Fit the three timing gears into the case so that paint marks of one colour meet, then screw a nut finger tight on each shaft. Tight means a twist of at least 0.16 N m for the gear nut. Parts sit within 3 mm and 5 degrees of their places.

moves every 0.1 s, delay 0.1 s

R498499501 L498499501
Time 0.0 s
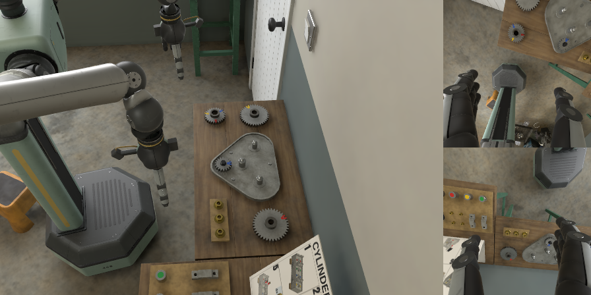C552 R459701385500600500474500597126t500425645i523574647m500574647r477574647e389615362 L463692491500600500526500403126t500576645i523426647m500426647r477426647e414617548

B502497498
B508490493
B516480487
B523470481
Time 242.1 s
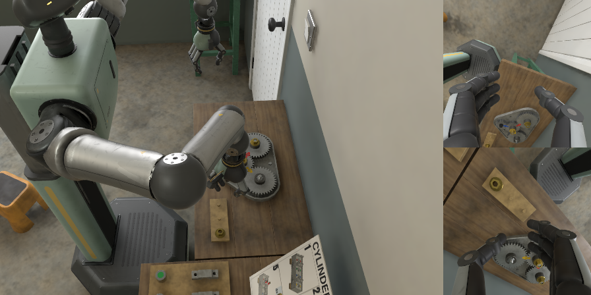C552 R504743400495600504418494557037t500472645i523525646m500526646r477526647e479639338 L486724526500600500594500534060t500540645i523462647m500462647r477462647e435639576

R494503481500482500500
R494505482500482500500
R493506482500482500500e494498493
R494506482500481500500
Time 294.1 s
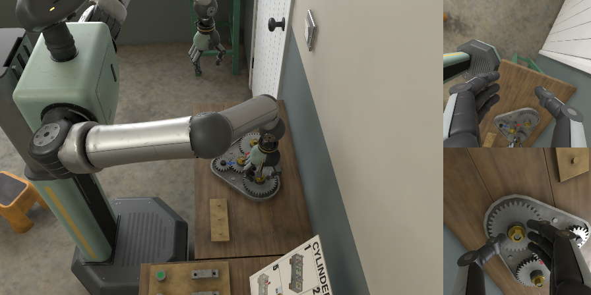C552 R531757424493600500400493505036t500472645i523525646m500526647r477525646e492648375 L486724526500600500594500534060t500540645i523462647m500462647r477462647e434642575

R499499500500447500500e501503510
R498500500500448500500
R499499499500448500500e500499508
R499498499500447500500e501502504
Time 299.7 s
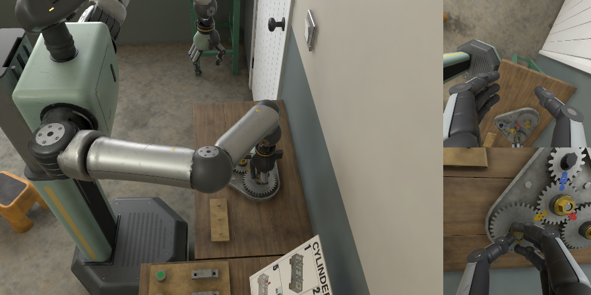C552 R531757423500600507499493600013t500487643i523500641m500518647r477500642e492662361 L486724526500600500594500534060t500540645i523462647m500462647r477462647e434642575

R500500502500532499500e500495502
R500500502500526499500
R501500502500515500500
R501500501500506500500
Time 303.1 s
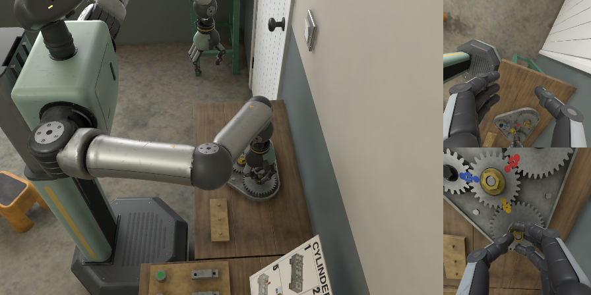C552 R530757423507600501595493530015t500486644i523501642m500518647r477502643e492660363 L486724526500600500594500534060t500540645i523462647m500462647r477462647e435641575

R501501501501504500500
hold
hold
hold
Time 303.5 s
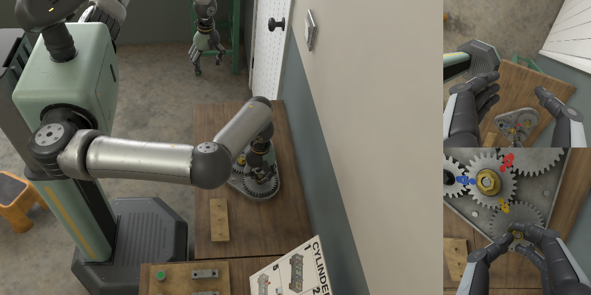C552 R530757423507600501596493526015t500486644i523501642m500518647r477502643e492659363 L486724526500600500594500534060t500540645i523462647m500462647r477462647e434642575

Rt500513495m500483494
Rt500504498m500494498
Rt500499500m500501500
R500501502i500501500r500501500
Ri500502500m500501500r500502500
Rt500500499m500501500
Rt500498500i500504501m500503500r500504501
Rt500493500i500511502m500506500r500511502
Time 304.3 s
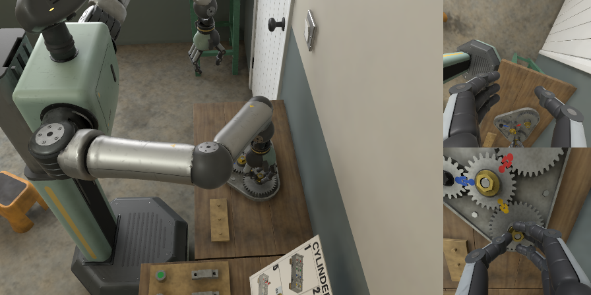C552 R530758424506600501596493526020t500482645i523503642m500520647r477504643e492660363 L486724526500600500594500534060t500540645i523462647m500462647r477462647e434642575

Rt500489500i500518503m500508499r500517503
Rt500486500i500518503m500507499r500518503
R499499499t500491500i500514502m500503499r500513502
Rt500498500r500508501
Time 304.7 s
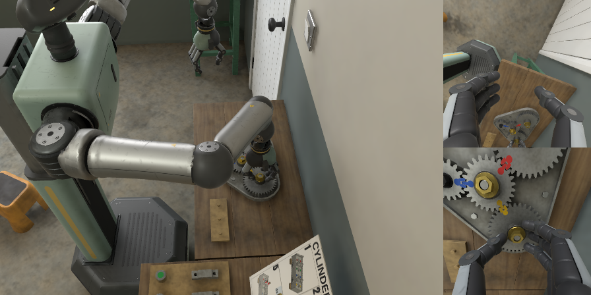C552 R530758424507600502596493526039t500471645i523521646m500528646r477522646e492660363 L486724526500600500594500534060t500540645i523462647m500462647r477462647e434642576

Ri500504501m500498500
hold
Rt500502500
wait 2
R499497499500498500500t500496500i500505500m500504500r500505500
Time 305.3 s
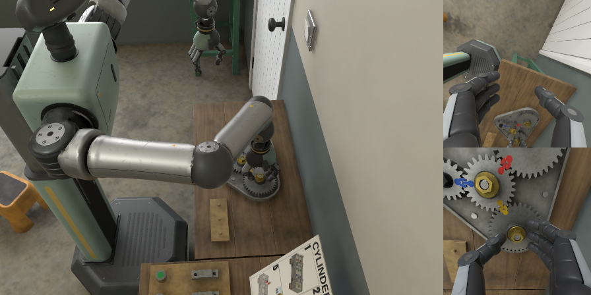C552 R530758424507600502596493526036t500472645i523525646m500526646r477525646e492660363 L486724526500600500594500534060t500540645i523462647m500462647r477462647e434642575

R499494499500496500500t500493500i500508500m500508500r500508500
R498491499500494500500t500489500i500511500m500511500r500511500
R498489500500492500500t500488500i500512500m500512500r500512500
R497486500500490500500t500487500i500512500m500512500r500512500
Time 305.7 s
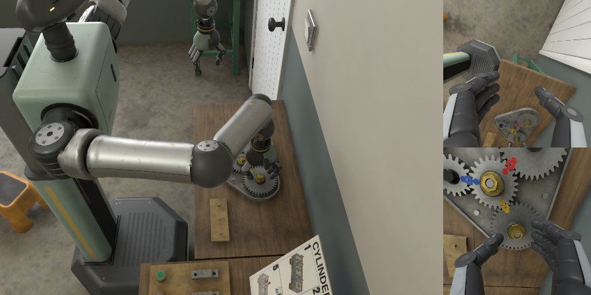C552 R530754424507600502594493534054t500464645i523535647m500536647r477535646e492657362 L486724526500600500594500534060t500540645i523462647m500462647r477462647e434642575

R497484499500489501500t500487500i500512500m500512500r500512500
R496482500499487501500t500487500i500512500m500512500r500512500e498482503
R495479501499485501500t500487500i500512500m500512500r500512500e497475506
R494478501500483501500t500487500i500512500m500512500r500512500
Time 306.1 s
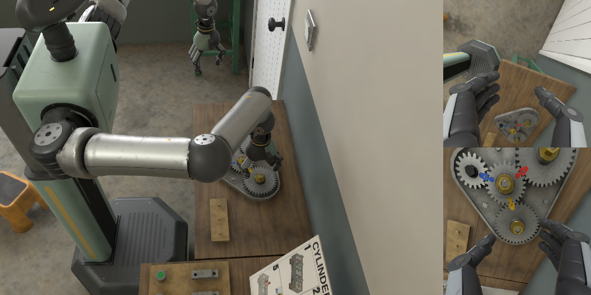C552 R529747425505600502585495552083t500450645i523550647m500550647r477550647e491650363 L486724526500600500594500534060t500540645i523462647m500462647r477462647e434641575

R492479501500482501500t500487500i500512500m500512500r500512500
R491480501499482501500t500486500i500512500m500512500r500512500
R490481502499482501500i500512500m500511500r500512500e496484504
R488483503500482501500t500487500i500511500m500511500r500510500
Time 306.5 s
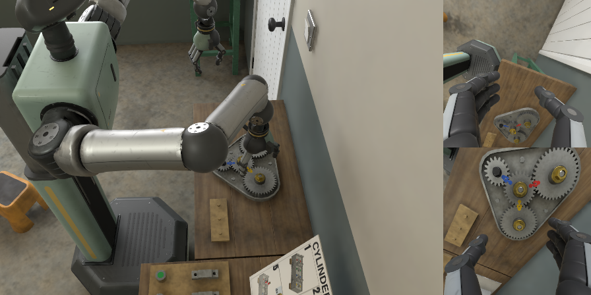C552 R526738426503600503568496573112t500435645i523564647m500564647r477564647e489643363 L486724526500600500594500534060t500540645i523462647m500462647r477462647e434642575

R486483504500482501500t500491500i500509500m500508500r500508500
R485484504499483500500m500506500r500506500
R484485504499482500500t500496500
R483487503499482501500i500501500
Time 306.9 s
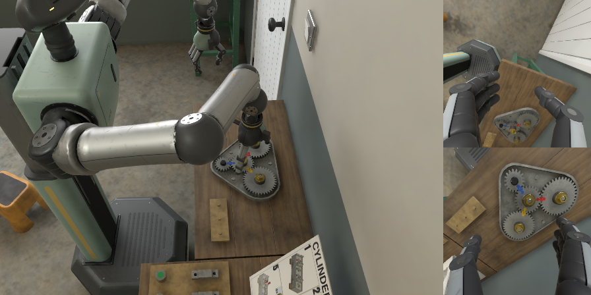C552 R519732428502600502545497589126t500426645i523574647m500574647r477574647e487637363 L486724526500600500594500534060t500540645i523462647m500462647r477462647e434642575

R482488503499482501500e496487504
R481489505499483501500
R481490505499484500500
R482492504499486500500
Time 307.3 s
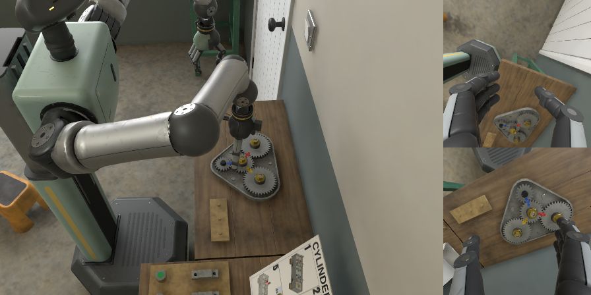C552 R512727430501600501521499598126t500424645i523574647m500574647r477574647e485632364 L486724526500600500594500534060t500540645i523462647m500462647r477462647e435641575

R484493503500488500500
R487495503500490501500
R489496502499492501500
R491497502499494500500
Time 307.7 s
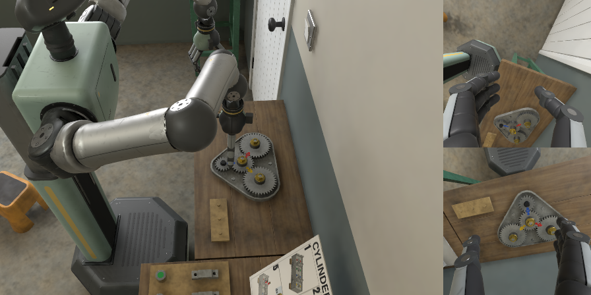C552 R506725432500600500505500600126t500424645i523574647m500574647r477574647e484630365 L486724526500600500594500534060t500540645i523462647m500462647r477462647e435641575

R494497501500495500500
R496498500
hold
hold
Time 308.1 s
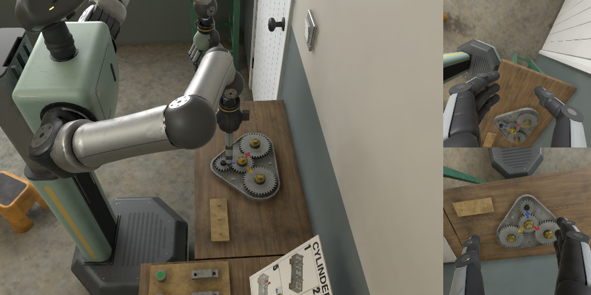C552 R505724432500600500500500600126t500424645i523574647m500574647r477574647e484629365 L486724526500600500594500534060t500540645i523462647m500462647r477462647e435641575

hold
hold
hold
hold
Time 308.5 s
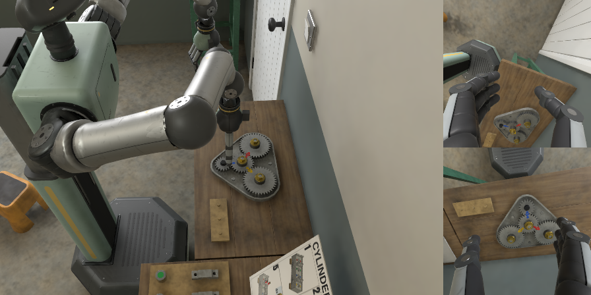C552 R505724432500600500500500600126t500424645i523574647m500574647r477574647e484629365 L486724526500600500594500534060t500540645i523462647m500462647r477462647e435641575

hold
hold
hold
hold
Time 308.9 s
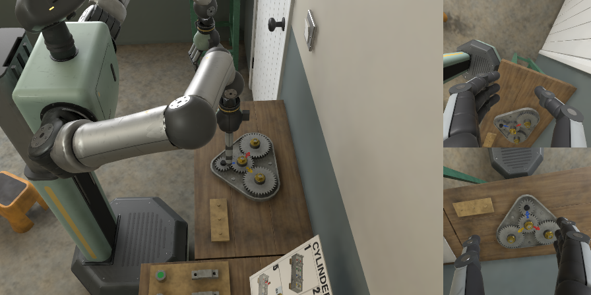C552 R505724432500600500500500600126t500424645i523574647m500574647r477574647e484629365 L486724526500600500594500534060t500540645i523462647m500462647r477462647e435641575

done
